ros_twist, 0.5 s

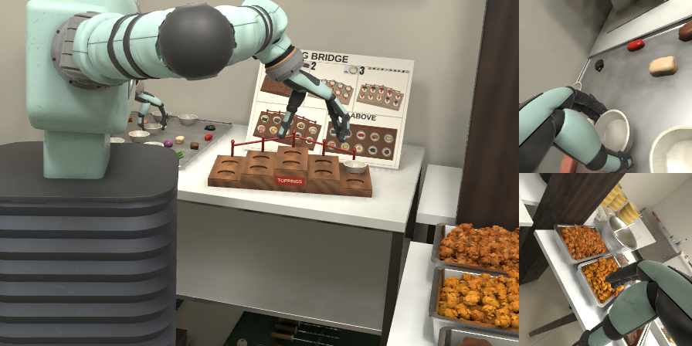R 389 -209 284, 0 0 -100, 100 0 0, 81, tips 13 -10 103, 18 89 104, 3 89 105. L 81 695 26, 0 0 -100, -84 -55 0, 50, tips 13 -6 105, 18 -69 105, 3 -69 105. Base. Camera 188 -1416 641, 9 94 -33, 100 -8 4

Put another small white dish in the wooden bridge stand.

right_twist: {linear: {x: 0.000, y: 0.000, z: 0.000}, angular: {x: 0.00, y: 0.00, z: 0.00}}
right_gripper: {position: 0.081}
right_thumb: {thumb_x: 0.000, thumb_y: 0.000, thumb_z: 0.000}
right_index: {index_x: 0.000, index_y: 0.000, index_z: 0.000}
right_middle: {middle_x: 0.000, middle_y: 0.000, middle_z: 0.000}
left_twist: {linear: {x: 0.002, y: -0.001, z: 0.073}, angular: {x: 0.00, y: 0.00, z: 0.00}}
left_gripper: {position: 0.032}
left_thumb: {thumb_x: 0.000, thumb_y: -0.014, thumb_z: -0.001}
left_index: {index_x: 0.000, index_y: 0.013, index_z: -0.001}
left_middle: {middle_x: -0.001, middle_y: 0.008, middle_z: -0.002}
cmd_vel: {linear: {x: 0.000, y: 0.000}, angular: {z: 0.000}}
